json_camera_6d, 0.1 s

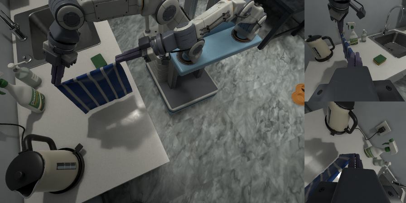R -328 -69 523, -49 62 61, -85 -50 -17, 2. L -122 -157 563, -93 21 31, -8 -91 40, 2. Camera 1630, -5 -39 -92
{"right": {"position": [-0.328, -0.069, 0.523], "rotation": [-0.201, 0.602, -0.773, -0.847, -0.504, -0.171], "gripper": 0.002}, "left": {"position": [-0.122, -0.157, 0.563], "rotation": [-0.364, -0.345, -0.865, -0.075, -0.915, 0.397], "gripper": 0.002}}

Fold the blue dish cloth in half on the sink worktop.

{"right": {"position": [-0.327, -0.068, 0.523], "rotation": [-0.201, 0.601, -0.774, -0.846, -0.504, -0.172], "gripper": 0.005}, "left": {"position": [-0.120, -0.156, 0.563], "rotation": [-0.364, -0.345, -0.865, -0.074, -0.915, 0.396], "gripper": 0.002}}
